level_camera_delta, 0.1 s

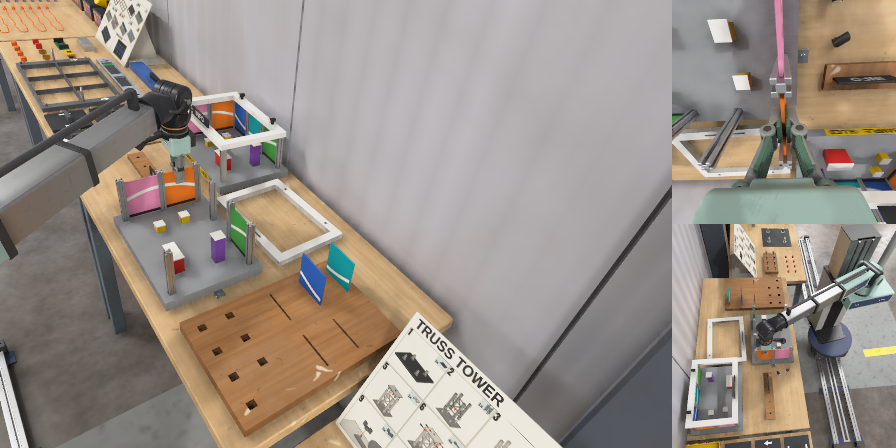R -324 709 1033, 0 100 0, -62 0 79, 3. Base. Camera 805, 9 61 78, 99 -15 0

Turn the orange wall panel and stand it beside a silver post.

R500501500500500500518 B500500500
